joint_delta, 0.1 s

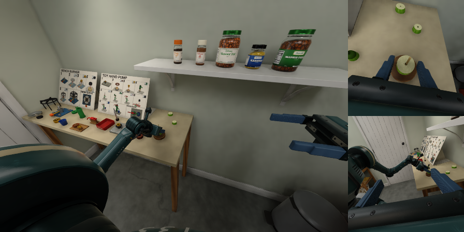R joints 43 27 -14 96 -59 87 -46, 441 -93 1082, -20 98 -8, 98 20 -5, 110. L joints 3 35 6 115 -151 70 12, 508 372 830, 73 3 -68, 3 -100 0, 52. Torso joints 330. Base. Camera 106 43 1276, 72 41 -56, 49 -87 0

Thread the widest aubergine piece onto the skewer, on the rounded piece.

L500500500501500501500504 B500500500
